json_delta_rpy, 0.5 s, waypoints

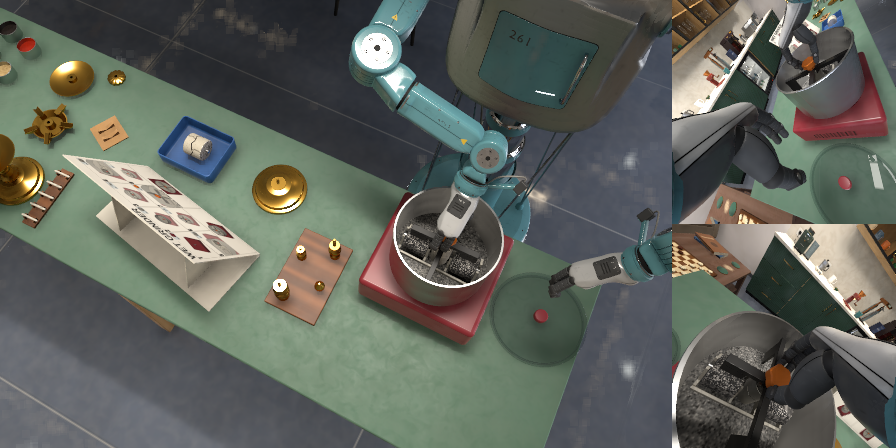R 479 -2 251, 0 0 -100, 99 -15 0, 31, tips 15 22 124, 21 68 125, 4 68 125. L 475 258 284, 0 0 -100, -60 80 0, 56, tips 15 -11 124, 21 -82 125, 4 -82 125. Base. Camera 987 14 1360, -35 -20 -92, -47 88 -2

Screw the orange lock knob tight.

{"right": {"position": {"x": 0.5, "y": -0.3, "z": 1.0}, "rotation": {"roll": 0.0, "pitch": 0.0, "yaw": -21.5}, "grip": 0.17, "thumb": {"thumb_x": 3.9, "thumb_y": 36.8, "thumb_z": -14.0}, "index": {"index_x": -0.7, "index_y": -23.4, "index_z": -8.5}, "middle": {"middle_x": 0.7, "middle_y": -13.9, "middle_z": -5.2}}, "left": {"position": {"x": -0.4, "y": -0.1, "z": 0.0}, "thumb": {"thumb_x": 0.1, "thumb_y": -0.5, "thumb_z": -0.1}, "index": {"index_x": 0.1, "index_y": 0.6, "index_z": 0.0}, "middle": {"middle_x": 0.0, "middle_y": 0.2, "middle_z": 0.0}}}
